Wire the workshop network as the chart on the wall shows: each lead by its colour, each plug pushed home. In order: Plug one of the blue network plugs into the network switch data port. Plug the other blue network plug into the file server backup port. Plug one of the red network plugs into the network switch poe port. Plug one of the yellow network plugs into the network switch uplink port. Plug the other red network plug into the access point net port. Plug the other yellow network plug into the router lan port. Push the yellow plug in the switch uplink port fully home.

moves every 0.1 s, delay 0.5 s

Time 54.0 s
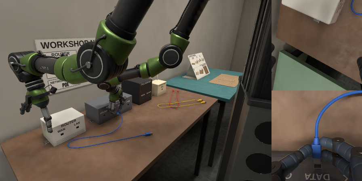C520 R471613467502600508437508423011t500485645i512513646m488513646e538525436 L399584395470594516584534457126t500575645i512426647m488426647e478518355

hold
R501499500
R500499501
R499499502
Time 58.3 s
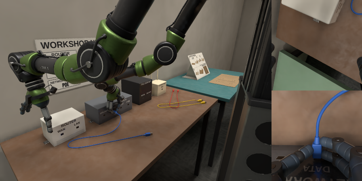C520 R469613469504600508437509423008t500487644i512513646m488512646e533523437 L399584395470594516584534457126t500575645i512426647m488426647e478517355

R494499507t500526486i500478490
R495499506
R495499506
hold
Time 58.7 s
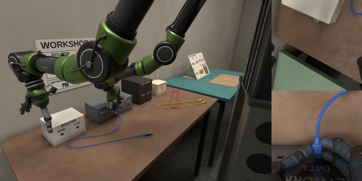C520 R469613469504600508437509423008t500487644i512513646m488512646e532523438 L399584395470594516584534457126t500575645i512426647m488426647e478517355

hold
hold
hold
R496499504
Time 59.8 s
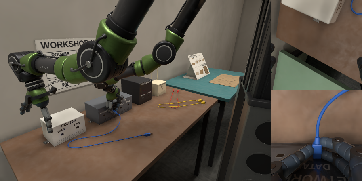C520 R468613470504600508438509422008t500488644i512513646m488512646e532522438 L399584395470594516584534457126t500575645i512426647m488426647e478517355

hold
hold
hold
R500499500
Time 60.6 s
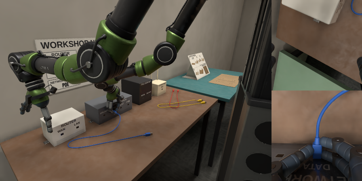C520 R468613470503600508438508422008t500488644i512513646m488512646e533523438 L399584395470594516584534457126t500575645i512426647m488426647e478517355

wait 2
R503499498
hold
R504499498
hold
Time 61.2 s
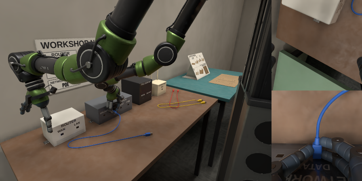C520 R468613469503600508438508422008t500488644i512512646m488512646e534523437 L399584395470594516584534457126t500575645i512426647m488426647e478518355

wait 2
R503500499t500514494i500489496m500489496
R502500499t500499500i500499500m500499500
Rt500499500i500501500m500501500
Rt500498500i500502500m500503500
Rt500497500i500504500m500504500
Rt500495500i500506500m500506500
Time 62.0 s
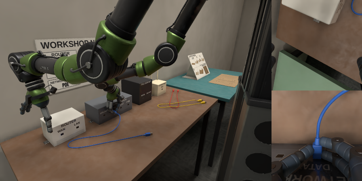C520 R468613469502600508438508422008t500488644i512512646m488512646e534524437 L399584395470594516584534457126t500575645i512426647m488426647e478518355

Rt500494500i500506500
Rt500496501
R501499500
hold
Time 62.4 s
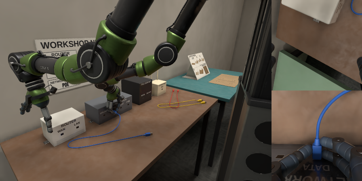C520 R468613469503600508438508422014t500484645i512515646m488516646e534523437 L399584395470594516584534457126t500575645i512426647m488426647e478518355

R501498500
R502496499
R503492498
R506487496t500499500
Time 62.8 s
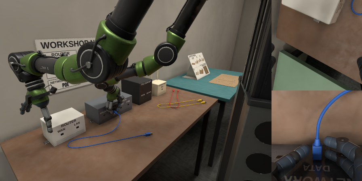C520 R468613469503600508437508422025t500478646i512521646m488520646e534523437 L399584395470594516584534457126t500575645i512426647m488426647e478518355

R508483494500502500500
R510481492500504501500
R512484491501508502500
R514489489501512503500
R515495487501516503500
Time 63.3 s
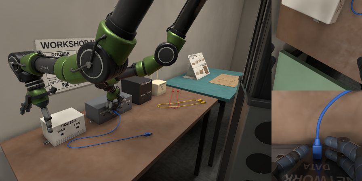C520 R469612469503600508437508422025t500478646i512521646m488520646e536524437 L399584395470594516584534457126t500575645i512426647m488426647e478518355

R516499486501519504500
R517501486501520505500
R517501486501521506500
R518502486501520508500t500505500i500495500m500496500
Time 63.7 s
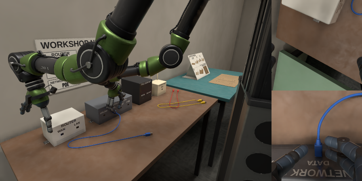C520 R472606467502600509433508426026t500478646i512521646m488520646e542527435 L399584395470594516584534457126t500575645i512426647m488426647e478518355

R517501486501520509500
R518502485500519511500t500505500i500495500m500496500
R518502485500520511500t500503499i500498500
R518502484499520512500t500506498i500496499m500496499
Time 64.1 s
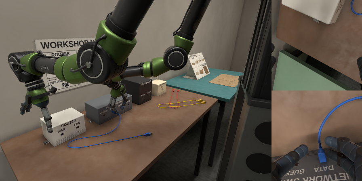C520 R477606462498599510417504444026t500478646i512521646m488520646e547528434 L399584395470594516584534457126t500575645i512426647m488426647e478517355

R517502484499521511500t500502500i500499500m500499500
R517502485499522510500t500504499i500497499m500498499
R518503485499523508500t500498501i500501501m500500501
R518503485498523507500
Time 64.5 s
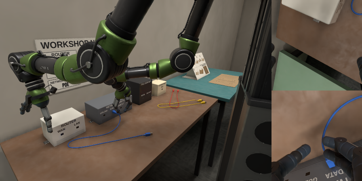C520 R481607457491599512408496461016t500483646i512516647m488517646e556531433 L399584395470594516584534457126t500575645i512426647m488426647e478517355

R517503485498524506500
R516502485498524505500
R517503484498524504500
R516502484498524503500
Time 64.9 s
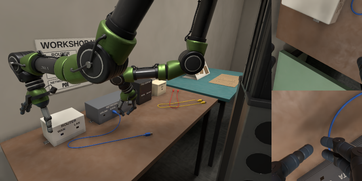C520 R487608452482597516402484487010t500487645i512514646m488514646e565532431 L399584395470594516584534457126t500575645i512426647m488426647e478517355

R517503485498524501500
R516502487498523500500
R516502487498523498500
R516502486498522498500
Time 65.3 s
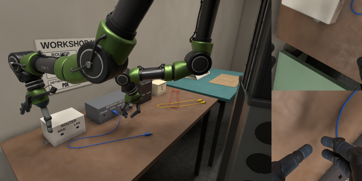C520 R492609447480596519404477514013t500484645i512515647m488515647e571532431 L399584395470594516584534457126t500575645i512426647m488426647e478517355

R516501485499522497500
R516502485500521498500
R516503486500521499500
R517505486500522501500
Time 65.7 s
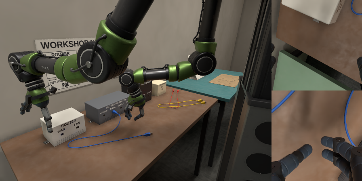C520 R498610442485596522411477539013t500484645i512515647m488515647e574533430 L399584395470594516584534457126t500575645i512426647m488426647e478517355

R518506485500522503500
R518508484501522504500
R518509484501522504500
R517510484501522504500
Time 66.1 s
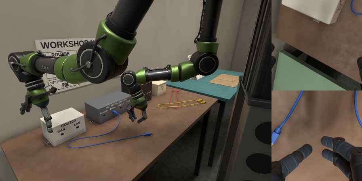C520 R503610438494597525422480560013t500484645i512515647m488515647e577532430 L399584395470594516584534457126t500575645i512426647m488426647e478517355

R517510484501522505500
R517510485501521505500
R516510486501519504500
R514508489501515504500
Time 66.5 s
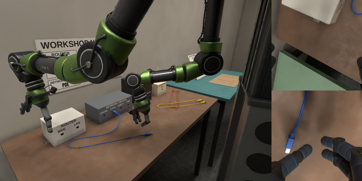C520 R508613433497596527440476577013t500484645i512515647m488515647e583532430 L399584395470594516584534457126t500575645i512426647m488426647e478517355

R510506492501511503500
R507503495500507502500
R504501497
hold
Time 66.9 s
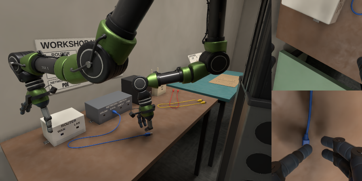C520 R513616428499596529459473587013t500484645i512515647m488515647e589531431 L399584395470594516584534457126t500575645i512426647m488426647e478517355

hold
hold
R500502499500500502500
R499505498500499503500
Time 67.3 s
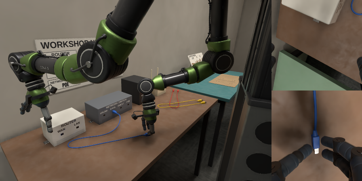C520 R516618426500595530471471591013t500484645i512515647m488515647e592531432 L399584395470594516584534457126t500575645i512426647m488426647e478517355

R499507497500499504500
R499507497499498504500
R500506498
R500505499
R501504500
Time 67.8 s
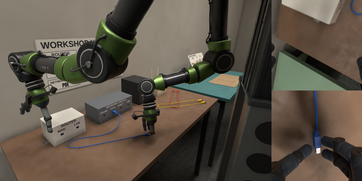C520 R516619425498596530472471591013t500484645i512515647m488515647e593531432 L399584395470594516584534457126t500575645i512426647m488426647e478517355

R501503500
R501503501501500501500
R500503503502500501500
R500503504503500501500
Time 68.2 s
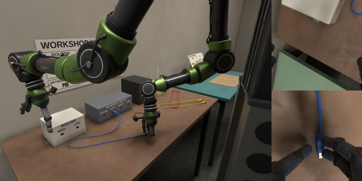C520 R515621425495596529471471591013t500484645i512515647m488515647e593531432 L399584395470594516584534457126t500575645i512426647m488426647e478517355

R500503504
R500503504502500500500m500500499
R500503504i500498499
R500503503
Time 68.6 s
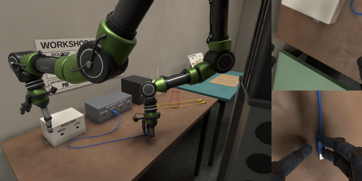C520 R515621425494595530471469591014t500484645i512515647m488515647e593530432 L399584395470594516584534457126t500575645i512426647m488426647e478517355

R500502503499500500500i500498499
R500502503497500499500
R500501504494500499500
R500501504492500498500
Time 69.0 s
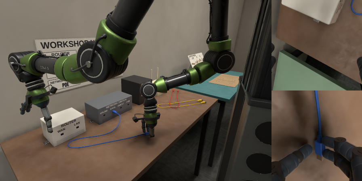C520 R515622427493594532472467590014t500484645i512516647m488515646e593531432 L399584395470594516584534457126t500575645i512426647m488426647e478517355

R500501504492500498500m500499501
R500501503494500498500
hold
hold
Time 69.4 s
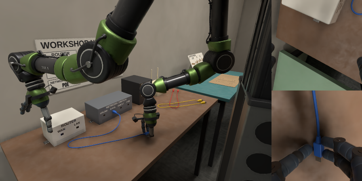C520 R514622428494596529471471591014t500484645i512515646m488515646e592531431 L399584395470594516584534457126t500575645i512426647m488426647e478517355

R501500500i500499500
hold
hold
R501501501497500498500m500499499
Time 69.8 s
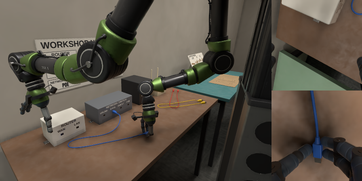C520 R514623429496597523471477593014t500484645i512515646m488515647e591531430 L399584395470594516584534457126t500575645i512426647m488426647e478517355

R501501502495500496500t500499500
R500502503493501495500
R500502503493501495500t500501500m500498500
R499503503493501495500t500504499i500497499m500496499
R500503502493500495500
R500503502494500496500
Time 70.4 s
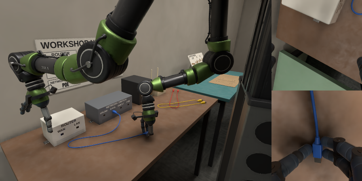C520 R514623429498598520471480593014t500484645i512515646m488515647e590531430 L399584395470594516584534457126t500575645i512426647m488426647e478517355

R500504501496500497500
R501504501i500497499
R501504501
hold
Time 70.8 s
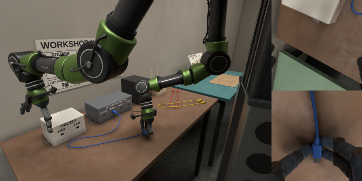C520 R514623430503599512470490595012t500485645i512514646m488514647e585532429 L399584395470594516584534457126t500575645i512426647m488426647e478517355

hold
Rt500503500i500496499m500495499
R501503501t500505499i500494498m500493498
R501502501m500493497
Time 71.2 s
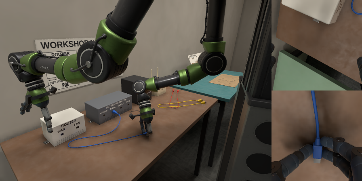C520 R514624429506600508470494595011t500486644i512514646m488514647e583532429 L399584395470594516584534457126t500575645i512426647m488426647e478517355

R501500500t500506498i500494498
R501497500
R501493501
R501488503500498500500
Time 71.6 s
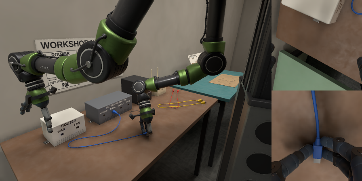C520 R514624430506600508470494595010t500486644i512514646m488513647e583532429 L399584395470594516584534457126t500575645i512426647m488426647e478517355

R502485506500496500500
R504485513500491500500
R505487520500487499500
R506490527500483499500
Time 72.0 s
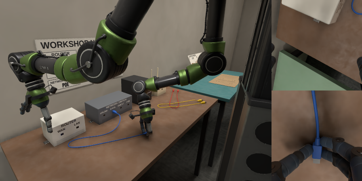C520 R514623430506599508470494595010t500486644i512513646m488513646e584532429 L399584395470594516584534457126t500575645i512426647m488426647e478517355

R506492531501480500500
R507493533501479501500
R507493535502478502500
R508493535503478503500
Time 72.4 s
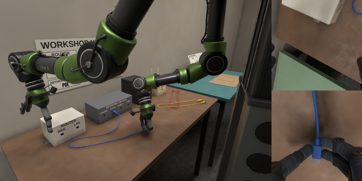C520 R515618434505600508461494592010t500486644i512513646m488513646e585532428 L399584395470594516584534457126t500575645i512426647m488426647e478517355

R508494536505478504500
R510494535506477504500
R511494534506476503500
R511495533505476502500
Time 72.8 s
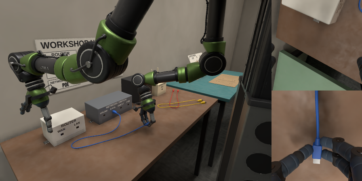C520 R517616445501599510440493580010t500486644i512513646m488513646e583532427 L399584395470594516584534457126t500575645i512426647m488426647e478517355

R510496533504475500500
R510498533503475498500
R510498533503475495500
R510499533502476493500
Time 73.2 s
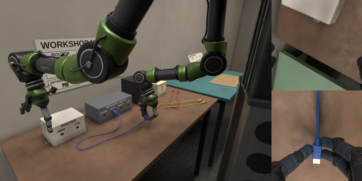C520 R520614457494599514422486561010t500486644i512513646m488513646e585532426 L399584395470594516584534457126t500575645i512426647m488426647e478517355

R510499533500477492500
R510500533499478492500
R510499534498479492500
R511500534499479493500
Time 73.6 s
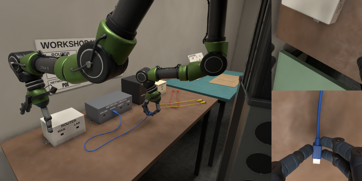C520 R522613466491598515410486540010t500486644i512513646m488513646e584532425 L399584395470594516584534457126t500575645i512426647m488426647e478517355

R510499535499479494500
R511499534500478496500
R510499534500477498500
R511499533501477498500
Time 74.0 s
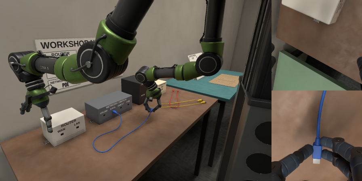C520 R525613477496599512401494516010t500486644i512513646m488513646e579532427 L399584395470594516584534457126t500575645i512426647m488426647e478517355

R510499533501477499500
R510499533501477498500
R510499533501477499500
R510499533501477499500
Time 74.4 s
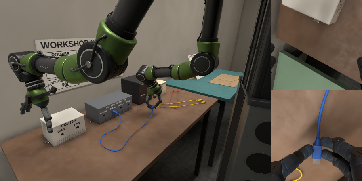C520 R529613489498599510400499492010t500486644i512513646m488513646e576532429 L399584395470594516584534457126t500575645i512426647m488426647e478517355

R510499533501477499500
R510499534501477499500
R511499534501477499500
R511499533501477499500
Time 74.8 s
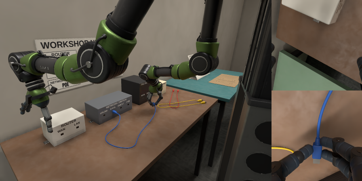C520 R532613501497600509407501463010t500486644i512513646m488513646e575532429 L399584395470594516584534457126t500575645i512426647m488426647e478517355

R510499533501478499500
R510499532501478499500
R508498531501480499500
R504498528501483499500
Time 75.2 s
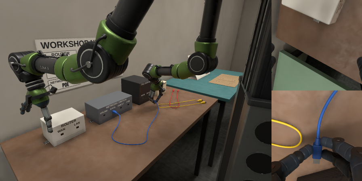C520 R535613511496600509418501443010t500486644i512513646m488513646e574533430 L399584395470594516584534457126t500575645i512426647m488426647e478517355

R499498524501487499500
R494499519
R491499515501496500500
R491499510
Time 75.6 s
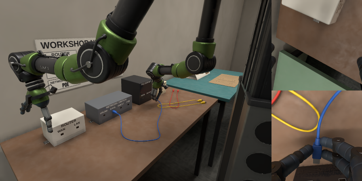C520 R538613521495600507434502425010t500486644i512513646m488513646e572532433 L399584395470594516584534457126t500575645i512426647m488426647e478517355

R494499506
R497499503
hold
hold
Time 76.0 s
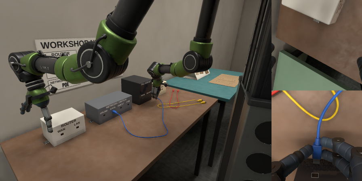C520 R536613529495600507444503417010t500486644i512513646m488513646e570532437 L399584395470594516584534457126t500575645i512426647m488426647e478517355

hold
R499499500500500499500
R497499502500500498500
R494499504499500497500t500505499i500494498
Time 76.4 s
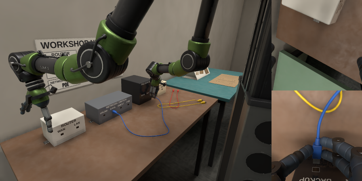C520 R535613530494600508444503417010t500486644i512513646m488513646e569532439 L399584395470594516584534457126t500575645i512426647m488426647e478517355

R493499506499500496500
R493499506499500496500
R494500505
hold
R499500501500500499500
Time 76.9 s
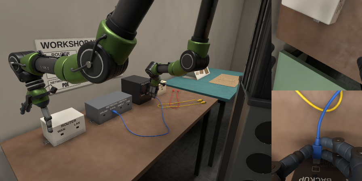C520 R534613531496600507444504417010t500486644i512513646m488513646e568532441 L399584395470594516584534457126t500575645i512426647m488426647e478517355

R500499500
hold
hold
hold
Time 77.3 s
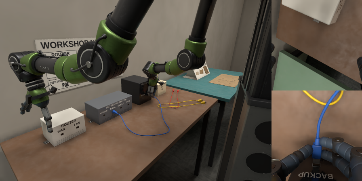C520 R532613533500600506444505417010t500486645i512513646m488513646e565531444 L399584395470594516584534457126t500575645i512426647m488426647e478517355

R500498499501500502500
R499498500502500502500
R499498500
R498498501
R498499501
R498499502
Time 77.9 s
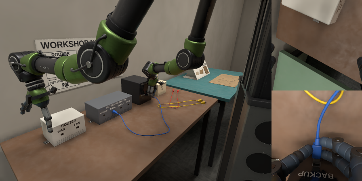C520 R532613533500600507444506417010t500486645i512513646m488513646e565531445 L399584395470594516584534457126t500575645i512426647m488426647e478517355

R498499502
R497499502
R497499502
hold
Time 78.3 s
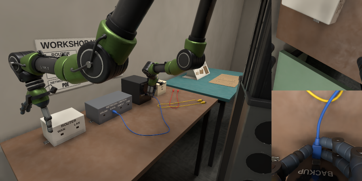C520 R531613534499600508444506417010t500486645i512513646m488513646e565531444 L399584395470594516584534457126t500575645i512426647m488426647e478517355

hold
R500499499
R501499499
hold
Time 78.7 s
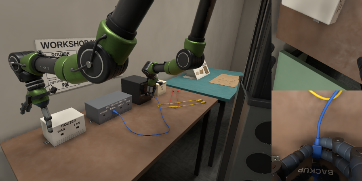C520 R530613534499600508444506417010t500486645i512513646m488513646e565531445 L399584395470594516584534457126t500575645i512426647m488426647e478517355

Rt500505498i500496498m500496498
hold
hold
R501499499501500502500
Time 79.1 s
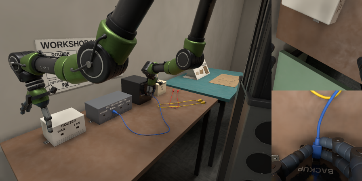C520 R530613534499600508444506417010t500486645i512513646m488513646e565531445 L399584395470594516584534457126t500575645i512426647m488426647e478517355

R501499499503500503500t500504499i500496499m500496499
R501499499504500504500t500503499
R501499499504500505500i500497499m500497499
R501500499504500505500t500503499
R501500499504500505500
hold
